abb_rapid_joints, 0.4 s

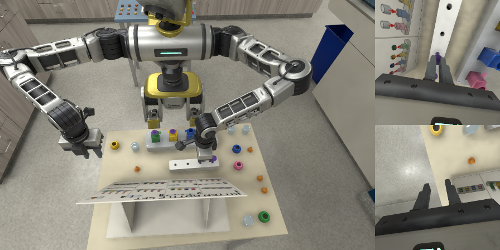R joints 98 65 -98 114 -87 88 -133, 397 -283 985, 0 0 -100, -2 100 0, 34. L joints 102 30 -116 109 -86 68 -12, 394 98 917, 0 0 -100, -100 -2 0, 9. Torso joints 432. Base. Camera 747 8 1614, -59 6 -81, 7 100 2
T_ROB_R: MoveAbsJ [98.4,65.4,-98.4,114.1,-87.2,87.8,-132.8], vmax, fine, tool0;
T_ROB_R: g_MoveTo 33.6;
T_ROB_L: MoveAbsJ [102.2,29.6,-116.3,109.4,-86.1,67.5,-12.1], vmax, fine, tool0;
T_ROB_L: g_MoveTo 8.6;
Set_torso [432.2];
Set_base [0.0,0.0,0.0];

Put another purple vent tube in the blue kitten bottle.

T_ROB_L: MoveAbsJ [104.6,30.4,-114.5,110.2,-83.4,69.9,-12.8], vmax, fine, tool0;
T_ROB_L: g_MoveTo 0.4;
